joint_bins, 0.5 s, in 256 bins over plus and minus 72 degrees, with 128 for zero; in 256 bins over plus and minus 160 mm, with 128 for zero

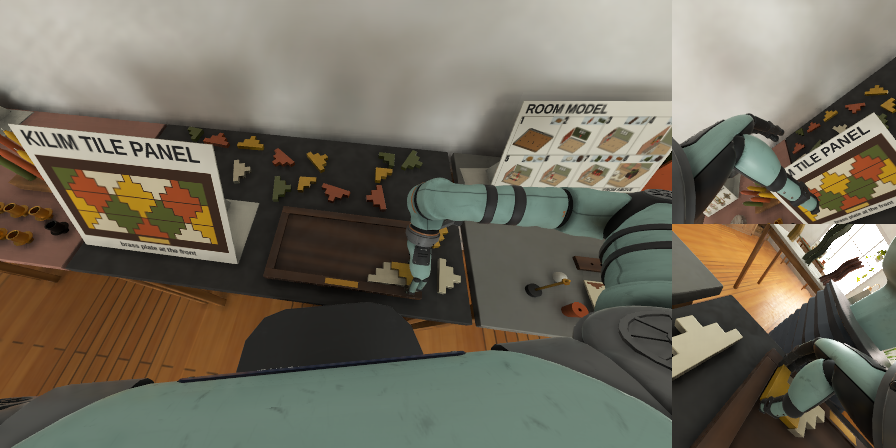R joints 50 63 -70 124 129 -99 -72, 246 -203 36, 1 1 -100, -98 21 -1, 47, tips 13 10 105, 18 69 105, 3 70 105. L joints 7 114 35 108 135 -97 62, 401 367 459, 0 0 -100, -100 0 0, 81, tips 13 10 103, 18 -89 104, 3 -90 105. Torso joints 262. Base. Head -5 56. Camera 115 -5 570, 47 -5 -88, -8 -100 1

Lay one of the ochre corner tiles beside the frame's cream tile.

127 128 128 129 127 128 128 108 126 101 135 128 147 132 128 139 130 128 128 128 128 128 128 128 255 128 128 128 128 128 128 128 128 128 128 128 128 128 128 128
